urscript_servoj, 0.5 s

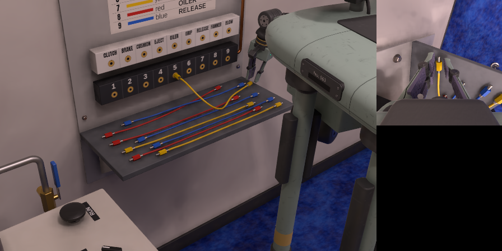R joints 56 96 -90 76 98 -79 78, 849 -162 837, 18 11 -98, -83 -51 -21, 20. Torso joints 611. Base. Camera -605 657 1637, 80 -30 -53, -35 -94 -1
servoj([0.9788, 1.6738, -1.5772, 1.3225, 1.7167, -1.3866, 1.3599])
rq_move(213)
set_torso([0.611])
set_base([0.000, 0.000, 0.0000])

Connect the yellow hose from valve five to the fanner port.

servoj([1.0267, 1.6522, -1.5795, 1.3818, 1.6919, -1.3656, 1.3784])
